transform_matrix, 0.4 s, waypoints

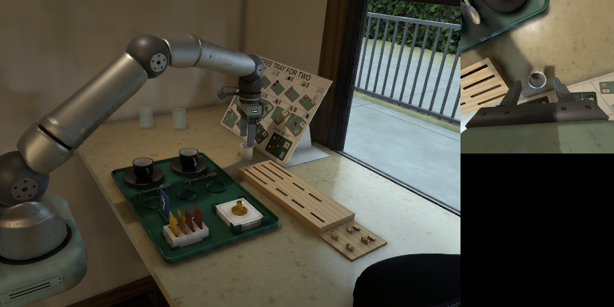R 693 117 76, 0 0 -100, 28 96 0, 66. Base. Camera 39 -835 566, 48 77 -43, 86 -51 3
matrix: -0.961 0.276 -0.004 0.693 0.276 0.961 0.002 0.117 0.005 0.001 -1.000 0.076; gripper: 0.066
base: 0.000 0.000 0.000

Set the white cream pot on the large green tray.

matrix: -0.961 0.277 -0.004 0.695 0.277 0.961 0.002 0.116 0.004 0.001 -1.000 0.036
